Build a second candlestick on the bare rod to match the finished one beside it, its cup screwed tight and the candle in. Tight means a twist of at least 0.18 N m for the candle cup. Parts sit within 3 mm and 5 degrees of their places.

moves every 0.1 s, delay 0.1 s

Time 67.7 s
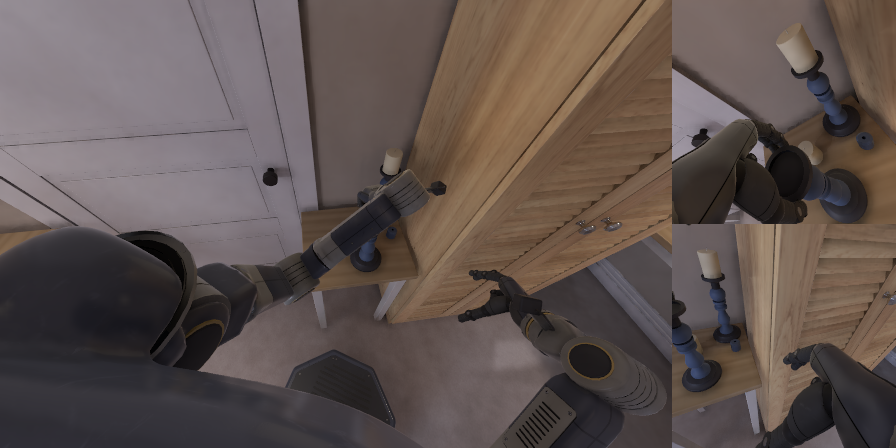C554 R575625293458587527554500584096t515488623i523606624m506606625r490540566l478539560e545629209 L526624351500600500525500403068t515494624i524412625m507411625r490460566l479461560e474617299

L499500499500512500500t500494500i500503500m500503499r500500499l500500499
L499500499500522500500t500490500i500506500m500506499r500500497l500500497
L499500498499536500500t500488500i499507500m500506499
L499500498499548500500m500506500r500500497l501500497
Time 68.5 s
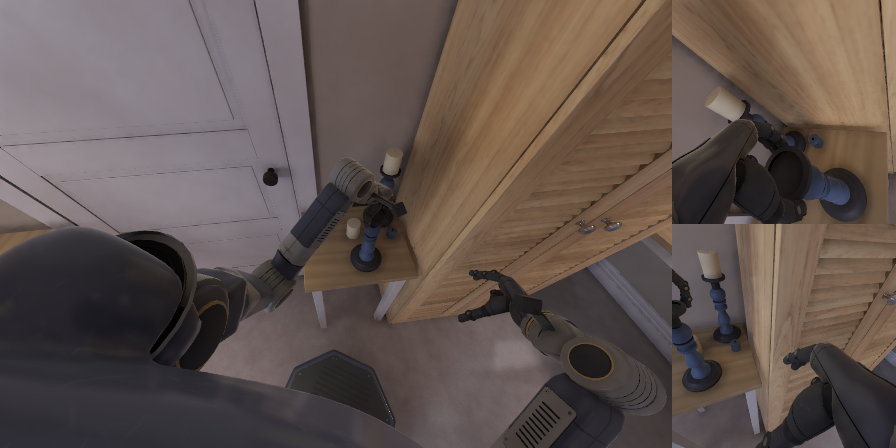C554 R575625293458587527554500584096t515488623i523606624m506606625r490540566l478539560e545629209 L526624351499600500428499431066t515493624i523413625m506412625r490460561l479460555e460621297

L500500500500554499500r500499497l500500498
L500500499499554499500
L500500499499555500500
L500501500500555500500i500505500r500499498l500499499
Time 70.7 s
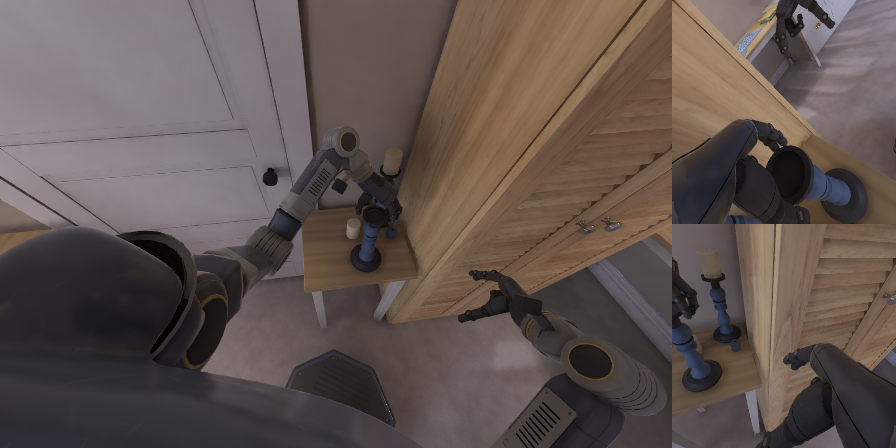C554 R575625293458587527554500584096t515488623i523606624m506606625r490540566l478539560e545629209 L526624351500600500402500520081t515502624i524406625m507406625r490460562l478461556e458610313

L500499499500445500500r500500502l500500502
L501499499500445500500r500500502
L501500499500445501500r500500502
L501500499500446501500l501500501
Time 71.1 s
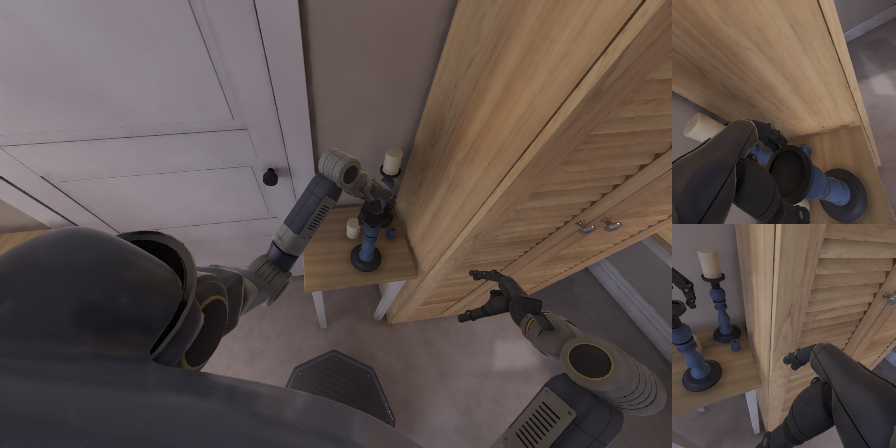C554 R575625293458587527554500584096t515488623i523606624m506606625r490540566l478539560e545629209 L526624352500600499419500441080t515501624i523406625m507406625r490460565l478461559e457620299

L501500498501446501500
L500500498501445501500e522494505
L500500499500445501500
L500499500500449501500
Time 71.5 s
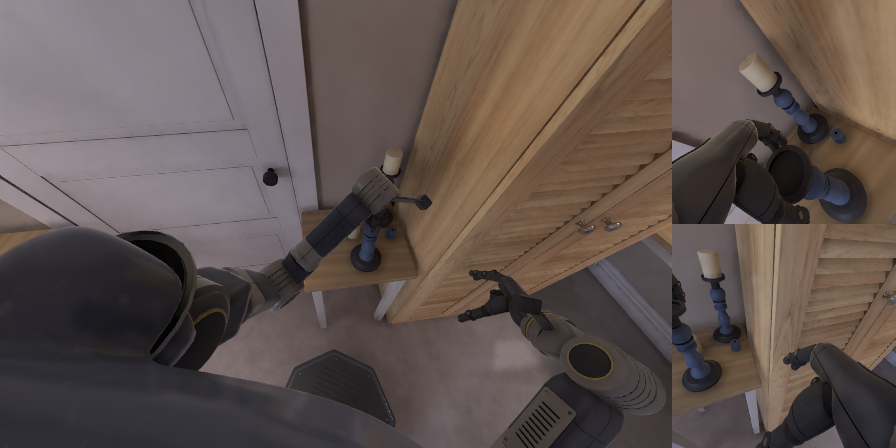C554 R575625293458587527554500584096t515488623i523606624m506606625r490540566l478539560e545629209 L526624351501600500489500401080t515501624i523406625m507406625r490460566l479461559e465620297

L501499499500468501500
L500499498500488501500
L499500499500498501500
hold
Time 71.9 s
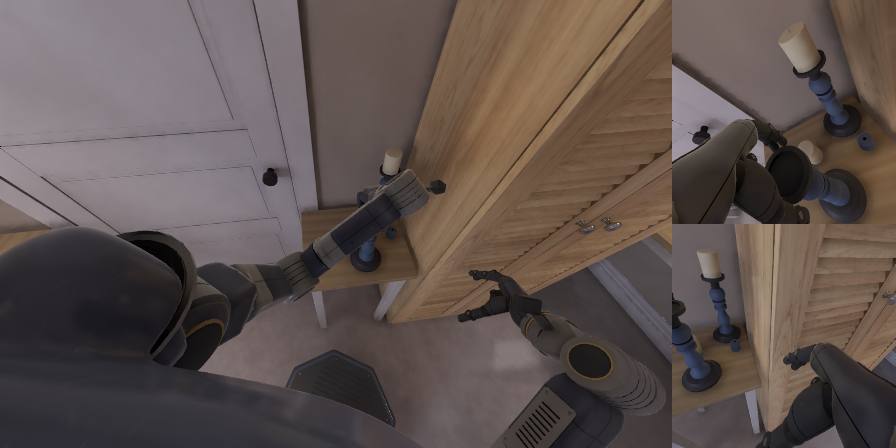C554 R575625293458587527554500584096t515488623i523606624m506606625r490540566l478539560e544629209 L526624351501600500528500404080t515501624i523406625m507406625r490460566l479461559e473616300

Lt500495500i500505500m500504500
L500500499500501500500t500494500i500506500m500505500
Lt500494500i500506500m500505500
L499499499500502500500t500494500i500506500m500505500
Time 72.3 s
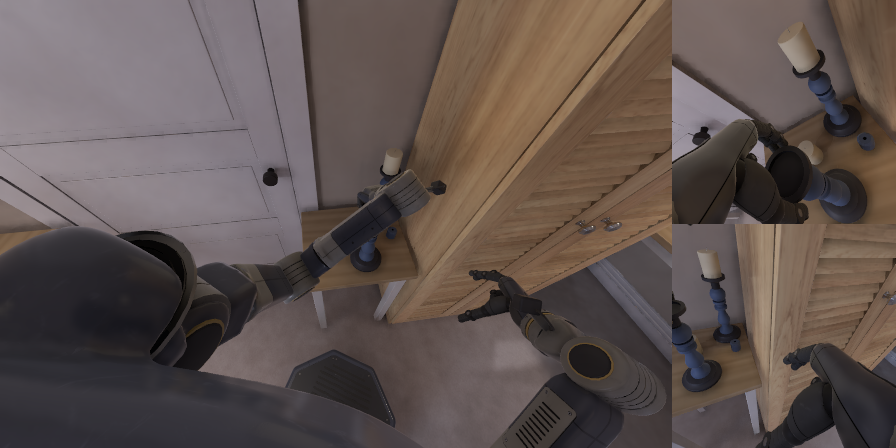C554 R575625293458587527554500584096t515488623i523606624m506606625r490540566l478539560e545629209 L526624352500600500527500404073t515497624i523410625m507409625r490460566l479461559e474616300

Lt500494500i500506500m499500500
L499499499500503500500t500497500i500502500m500501499
L499499499500505500500t499493500i500503500m500503499r500500499l500500499
L499499499500512500500t500488500i500505500m500506499r500500497l500500497
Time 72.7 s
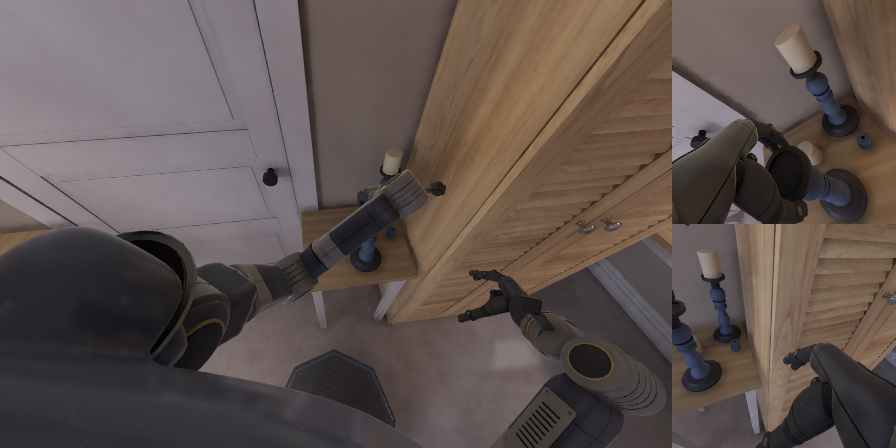C554 R575625293458587527554500584096t515488623i523606624m506606625r490540566l478539560e545629209 L526624351500600500523500403068t516494624i524412625m506411625r490460566l479461559e473617299

L499499498500522500500i500506500
L499500499500536500500t500487500i499508500m500507500r500500497l501500497
L499500499500548500500r500500497l501499498
L499500499500553500500l501499498
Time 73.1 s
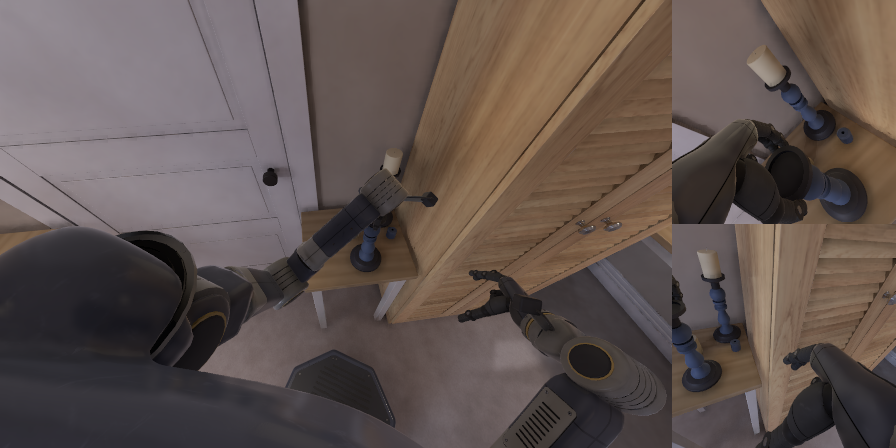C554 R575625293458587527554500584096t515488623i523606624m506606625r490540566l478539560e545629209 L526624351500600500491500400066t516493624i524413625m506412625r490460563l479461556e467619298

L499500500500555500500r500500497l500500498e478501504
L500500500499555499500e482495512
L500500499499555499500r500499497l500500498e487490519
L499500499500555500500
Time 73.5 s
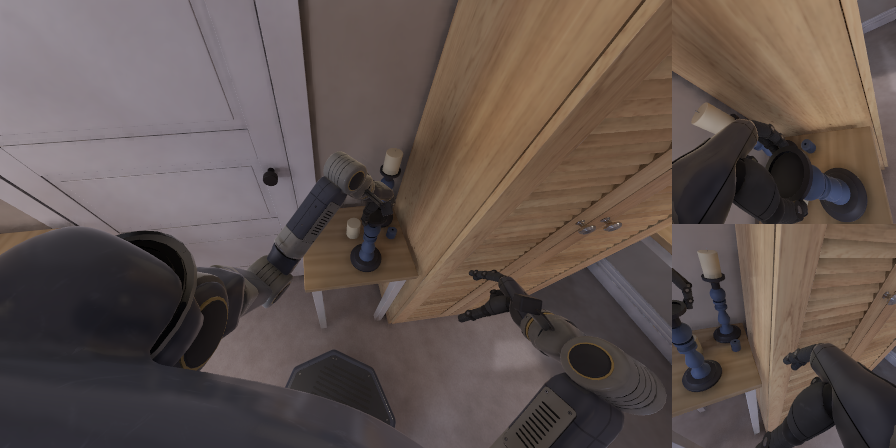C554 R575625293458587527554500584096t515488623i523606624m506606625r490540566l478539560e545629210 L526624351499600500415499447066t516494624i523414625m506413625r490460559l479460554e458620299

L499500500500555500500
L500501500499554500500t499486499i500506500r500499498l500499499
L500501500499554500500
L500501500499555500500
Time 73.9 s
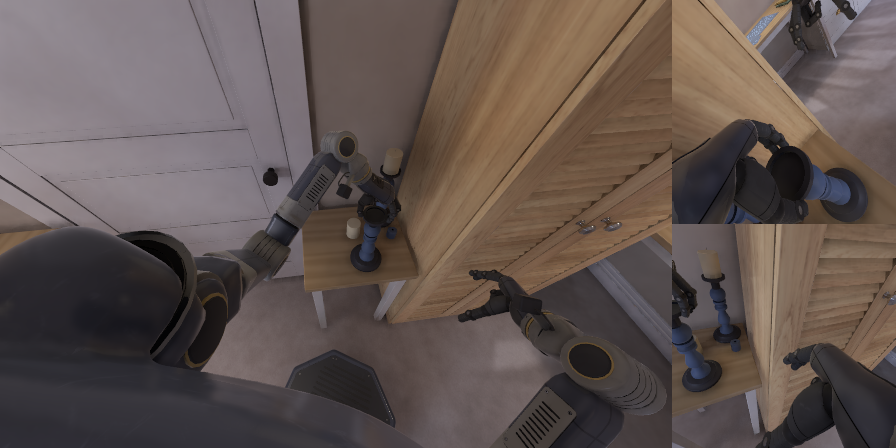C554 R575625293458587527554500584096t515488623i523606624m506606625r490540566l478539560e545629210 L526624351499600501403499526066t516494624i524414625m506413625r490458557l479459552e457611311

L500500500499552500500t498486500m500504500r499499499l500499499
L501500500500532500500
L501500499500511500500
hold
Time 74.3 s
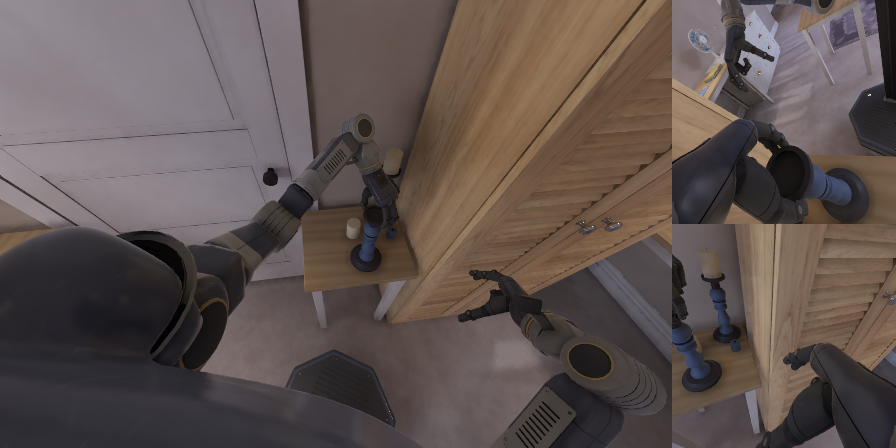C554 R575625293458587527554500584096t515488623i523606624m506606625r490540566l478539560e545629209 L526624351501600500435500576066t516494624i524413625m506413625r490457556l478458551e463599322

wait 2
Lt498490499i499505500
L501501499500499501500t499497500i500502500m500501500
L501501499500497501500t500501500i500499500m500499500
L500500499500494501500t500502500i500498500m500498500
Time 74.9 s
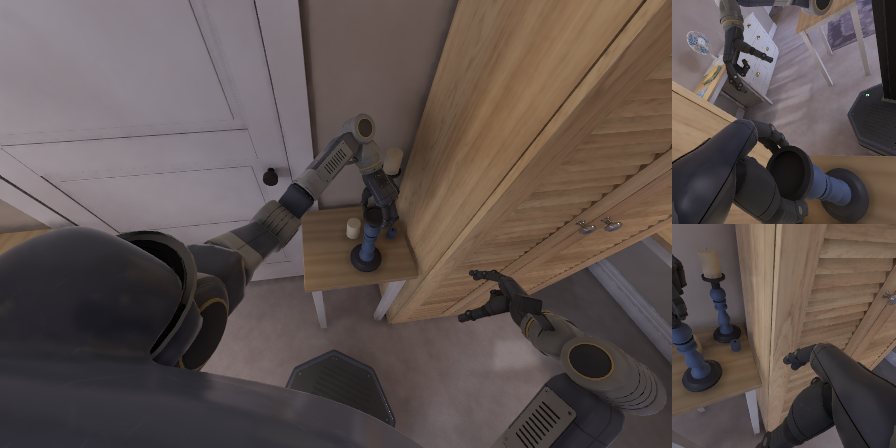C554 R575625293458587527554500584096t515488623i523606624m506606625r490540566l478539560e545629209 L526624351501600500435500576067t516495624i524413625m506413625r490457556l478458551e463598322

L500500499500487501500t500503500i500496500m500496500
L500500499500478500500t500504500i500496500m500495500
L499500498500464500500t499505500i499494500m500495500r500500503l500502504
L499499498500452500500t499503500i499496500r500501504l500501503
